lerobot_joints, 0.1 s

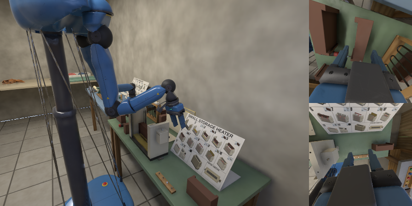R joints 34 0 120 0 -103 -43, 406 -439 307, 24 -17 -96, 13 -97 21, 47. L joints 23 15 68 0 -84 71, 487 391 120, 0 0 -100, 100 8 0, 70. Torso joints 813. Base. Camera -129 -1060 708, 49 81 -32, 86 -52 0
{"right_j1.pos": 34.3, "right_j2.pos": -0.2, "right_j3.pos": 120.4, "right_j4.pos": -0.3, "right_j5.pos": -103.0, "right_j6.pos": -43.1, "right_grip.pos": 50, "left_j1.pos": 23.3, "left_j2.pos": 15.5, "left_j3.pos": 68.1, "left_j4.pos": 0.0, "left_j5.pos": -83.8, "left_j6.pos": 71.4, "left_grip.pos": 74, "t1.pos": 813.4, "forward.pos": 0.0, "left.pos": 0.0, "turn_left.pos": 0.0}

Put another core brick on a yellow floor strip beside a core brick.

{"right_j1.pos": 34.4, "right_j2.pos": -0.2, "right_j3.pos": 120.4, "right_j4.pos": -0.3, "right_j5.pos": -103.0, "right_j6.pos": -43.2, "right_grip.pos": 50, "left_j1.pos": 23.3, "left_j2.pos": 15.7, "left_j3.pos": 67.6, "left_j4.pos": 0.0, "left_j5.pos": -83.5, "left_j6.pos": 71.4, "left_grip.pos": 74, "t1.pos": 813.4, "forward.pos": -0.1, "left.pos": -0.1, "turn_left.pos": 0.0}
